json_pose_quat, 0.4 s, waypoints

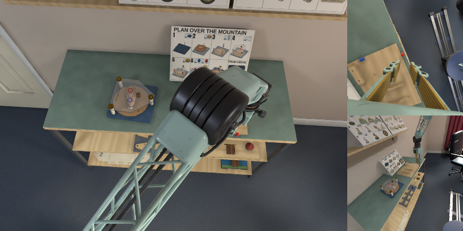R 740 -557 917, 0 2 -100, -86 51 1, 38. Base. Camera 219 -289 2021, 46 2 -89, 6 -100 1
{"arm": {"position": [0.740, -0.557, 0.917], "rotation": [0.003, -0.497, 0.868, 0.008], "gripper": 0.038}, "base": [0.000, 0.000, 0.000]}

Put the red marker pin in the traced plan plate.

{"arm": {"position": [0.734, -0.594, 0.894], "rotation": [0.000, -0.501, 0.865, 0.000]}}
